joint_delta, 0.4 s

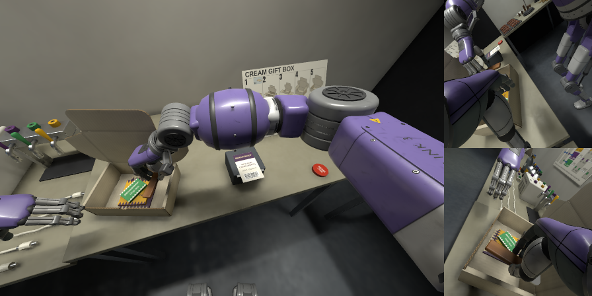R joints 106 6 -96 98 73 -47 12, 378 201 130, -1 3 -100, 10 99 3, 19, tips 15 29 124, 21 63 125, 5 64 125, -12 67 122. L joints 56 117 -71 114 149 -52 -110, 240 418 133, 0 0 -100, -26 97 0, 96, tips 15 22 117, 21 -116 118, 4 -117 119, -12 -118 116. Torso joints 441. Base. Head 0 50. Camera 159 0 520, 64 0 -76, 0 -100 0

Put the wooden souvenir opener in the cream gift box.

R428438456363533569348485t500518495i499489497m499496499r500498499 L502501500500502499499500t500500500i500500500 E501500
